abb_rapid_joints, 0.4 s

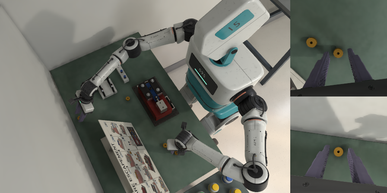R joints 81 19 -83 42 69 -61 26, 747 -224 862, 45 0 -89, 0 -100 0, 44. L joints 112 48 -126 124 -87 66 130, 367 209 857, 0 0 -100, -87 50 0, 45. Torso joints 338. Base. Camera 632 372 2118, -19 -38 -91, -88 48 -1
T_ROB_R: MoveAbsJ [80.6,18.7,-82.7,41.6,69.4,-61.5,25.7], vmax, fine, tool0;
T_ROB_R: g_MoveTo 43.9;
T_ROB_L: MoveAbsJ [112.5,48.3,-126.0,123.6,-87.2,66.2,130.2], vmax, fine, tool0;
T_ROB_L: g_MoveTo 44.5;
Set_torso [338.2];
Set_base [0.0,0.0,0.0];

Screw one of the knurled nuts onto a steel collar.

T_ROB_R: MoveAbsJ [78.7,17.2,-82.5,38.1,69.3,-58.9,23.9], vmax, fine, tool0;
T_ROB_L: MoveAbsJ [107.2,48.7,-124.1,123.3,-92.2,66.4,132.1], vmax, fine, tool0;
Set_torso [336.9];
Set_base [0.1,0.0,0.0];
